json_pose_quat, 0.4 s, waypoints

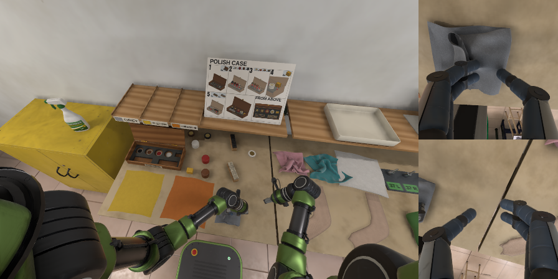R 421 -277 942, 26 0 -97, 48 -87 13, 37, tips 0 -28 145, 12 27 146, -12 27 147. L 347 -103 837, 0 1 -100, -2 -100 -1, 26, tips 0 22 145, 12 -21 147, -12 -21 146. Base. Camera 106 9 1811, 59 9 -80, 14 -99 0
{"right": {"position": [0.421, -0.277, 0.942], "rotation": [0.032, 0.958, 0.257, 0.125], "gripper": 0.037, "thumb": [0.000, -0.028, 0.145], "index": [0.012, 0.027, 0.146], "middle": [-0.012, 0.027, 0.147]}, "left": {"position": [0.347, -0.103, 0.837], "rotation": [0.003, -1.000, 0.012, -0.002], "gripper": 0.026, "thumb": [0.000, 0.022, 0.145], "index": [0.012, -0.021, 0.147], "middle": [-0.012, -0.021, 0.146]}, "base": [0.000, 0.000, 0.000]}

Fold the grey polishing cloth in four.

{"right": {"thumb": [0.000, -0.029, 0.145], "middle": [-0.012, 0.027, 0.146]}, "left": {"position": [0.346, -0.106, 0.817], "rotation": [-0.001, -1.000, 0.011, 0.001], "gripper": 0.023, "thumb": [0.000, 0.019, 0.144], "index": [0.012, -0.018, 0.146], "middle": [-0.012, -0.019, 0.145]}}
